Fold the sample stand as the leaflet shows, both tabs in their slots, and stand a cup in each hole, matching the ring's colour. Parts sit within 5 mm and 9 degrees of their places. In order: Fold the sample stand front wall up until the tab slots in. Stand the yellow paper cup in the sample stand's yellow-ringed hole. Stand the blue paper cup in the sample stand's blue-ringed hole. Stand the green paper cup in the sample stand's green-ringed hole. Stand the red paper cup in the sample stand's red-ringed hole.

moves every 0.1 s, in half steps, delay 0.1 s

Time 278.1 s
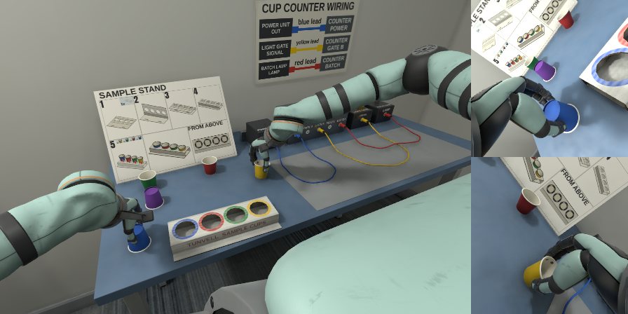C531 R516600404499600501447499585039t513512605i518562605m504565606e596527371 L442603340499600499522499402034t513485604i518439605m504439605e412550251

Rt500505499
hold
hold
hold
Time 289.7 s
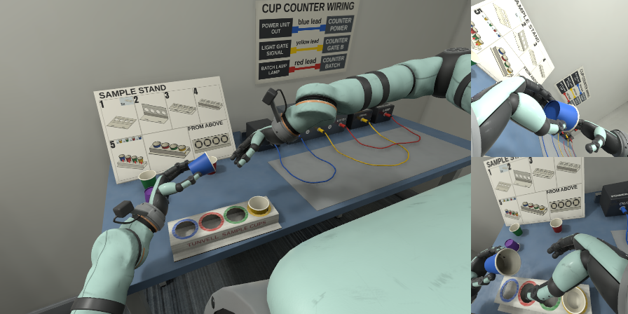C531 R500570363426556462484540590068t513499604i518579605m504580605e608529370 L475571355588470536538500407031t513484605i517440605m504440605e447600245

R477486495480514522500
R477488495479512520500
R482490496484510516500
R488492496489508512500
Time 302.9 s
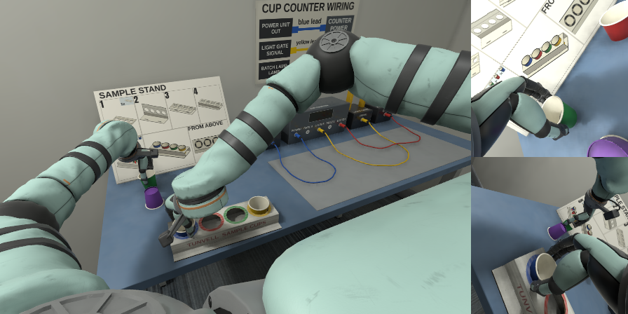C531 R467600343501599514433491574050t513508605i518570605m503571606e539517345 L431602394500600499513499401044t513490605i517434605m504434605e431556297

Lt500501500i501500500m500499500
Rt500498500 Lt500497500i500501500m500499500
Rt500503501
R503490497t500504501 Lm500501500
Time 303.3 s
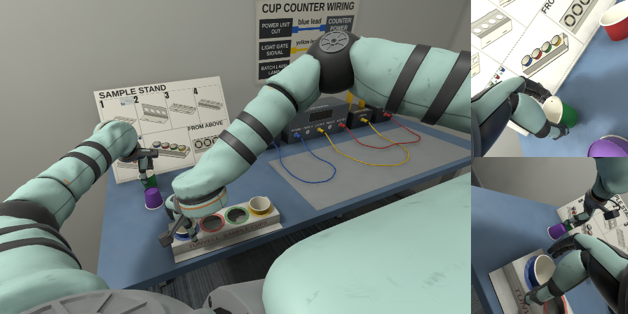C531 R467600343501599514433491574072t513495604i518579605m503580605e539517345 L431602394500600499513499401043t513490605i518435605m504434605e431556297

R503482497t500503500 Li500502500m500502500
R504476499
R504472501 Lt500497500i500503500
R505468503
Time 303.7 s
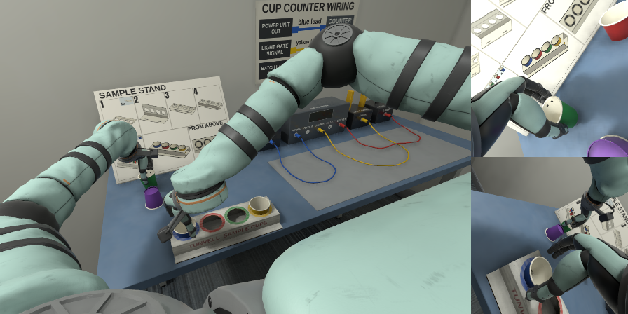C531 R467596342501599514433491574068t513499604i518579605m503580605e540515345 L431601394500600499513499401042t513490605i518435605m504435605e431556297

R506468504
R505478503
hold
hold
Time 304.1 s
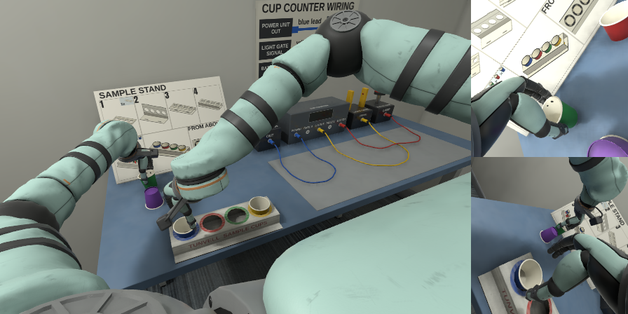C531 R468591343501599514433491574068t513499604i518579605m503580605e542511346 L431601394500600499513499401041t513489605i518436606m504435605e431556297

hold
R511488507 L503486497
R522478514 L505474496
R530470521 L508462497
R536466526 L511454494t501496500m500502500e492476503
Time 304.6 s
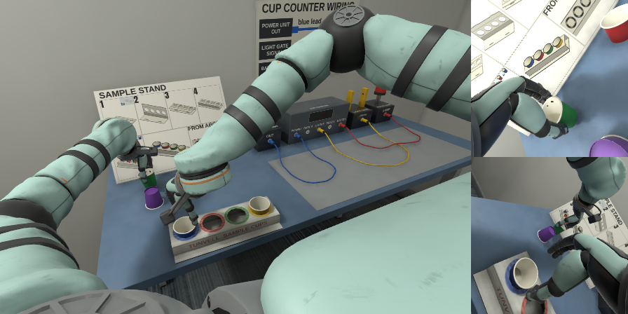C531 R470589345501599514433490574068t513499604i518579605m503580605e544509347 L431599394500600499513499401041t513489605i518436606m504435605e431555297

R539462529 L522458490
R542462530i500501500 L532466489
R546474529 L538468487
R548488530497502499500t500499500i500502500m500501500 L537468485
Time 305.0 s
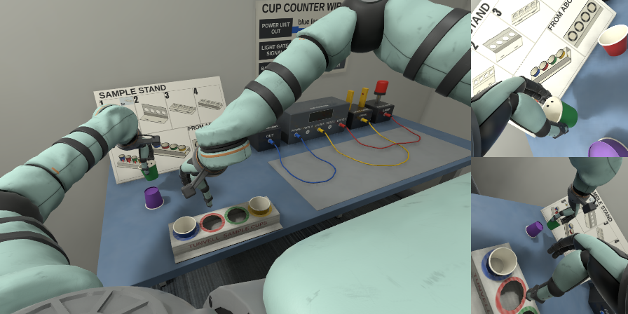C531 R478582351501599514433490573068t513499604i518579605m503580605e553502352 L435591392500600499513499401040t513489605i518436606m504436606e428551296

R551490531i500501500 L537470485
R551490531498502501500t500498500i500501500m500502500 L541474484500500500500
R551490531498502501500 L542482480
R551490531497502499500i500501500 L542492475
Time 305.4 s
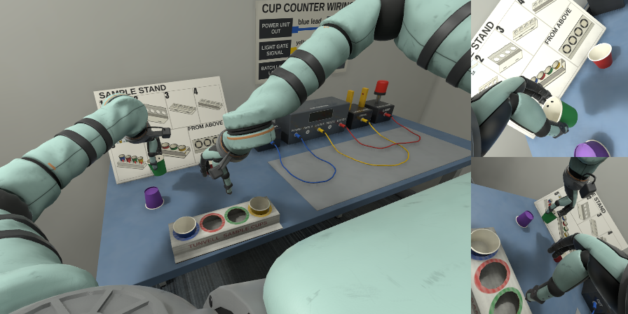C531 R488580358500599512434491574071t513498604i518581605m503581605e564499357 L443586389499600499513500401040t513488605i518436606m504436606e427549294

R551490531497502499500t500499500i500501500 L544496475
R549490532498502501500t500499500i500502500m500501500 L544496475
R549490534498502501500i500501500 L542496475
R551488533497502499500t500499500i500501500m500502500 L542498473
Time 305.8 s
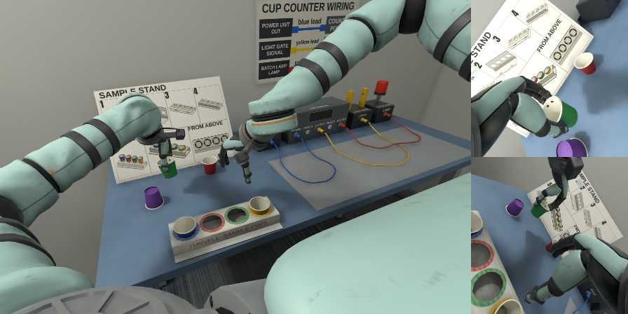C531 R499578365500599511435492575074t513496604i518583605m503582605e576498361 L452585384499600500513500401039t513488605i518436606m504436606e426549292

R553488531497502499500 L542498473t499497499i500503499
R553490533498502501500t500499500i500501500m500502500 L544496475
R553492533498502501500 L544496475
R551492531498502501500t500498500i500501500 L542496475
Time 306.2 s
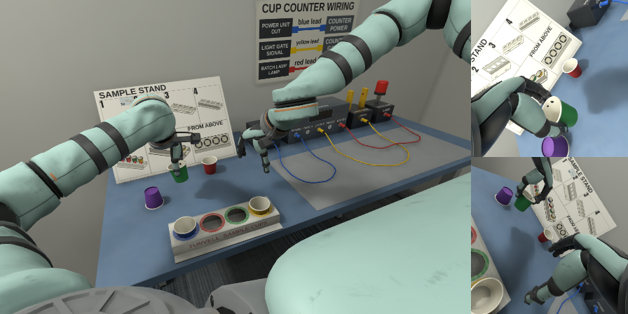C531 R509577372500600509435494576076t513495604i518584605m503584605e589497363 L460585379499600500513500401039t513488605i518437605m504436606e425549292

R551490531497502499500t500499500 L542496473
R549490534497502499500t500499500i500501500m500501500 L542498473
R549490532498502501500 L542498473
R550490530498502501500t500499500i500501500m500502500 L542498473
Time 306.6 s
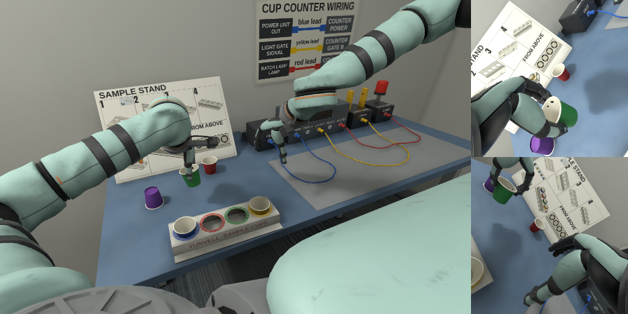C531 R521575381500600507437495577079t513493604i518585605m503585606e601496363 L470585373499600500513500401039t512488604i518437605m504437606e425549292

R550490530i500501500 L542496473
R550490530498502501500t500499500i500501500 L542496473
R551490531m500501500 L542496473
R551492531497502499500t500499500i500501500m500501500 L541496471
